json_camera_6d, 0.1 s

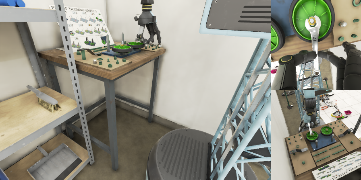R 74 -311 846, 4 85 52, 74 -38 56, 2, tips 0 -10 154, 30 94 176, 0 15 162, -30 94 176. Base. Camera 1012, 3 -87 -49
{"arm": {"position": [0.074, -0.311, 0.846], "rotation": [-0.677, -0.362, 0.641, 0.735, -0.378, 0.562], "gripper": 0.002, "thumb": [0.000, -0.010, 0.154], "index": [0.030, 0.094, 0.176], "middle": [0.000, 0.015, 0.162], "ring": [-0.030, 0.094, 0.176]}, "base": [0.000, 0.000, 0.000]}

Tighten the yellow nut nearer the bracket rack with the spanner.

{"arm": {"position": [0.070, -0.310, 0.843], "rotation": [-0.677, -0.362, 0.640, 0.735, -0.378, 0.563], "gripper": 0.000, "thumb": [0.000, -0.010, 0.154], "index": [0.030, 0.095, 0.176], "middle": [0.000, -0.002, 0.151], "ring": [-0.030, 0.095, 0.176]}, "base": [0.000, 0.000, 0.000]}
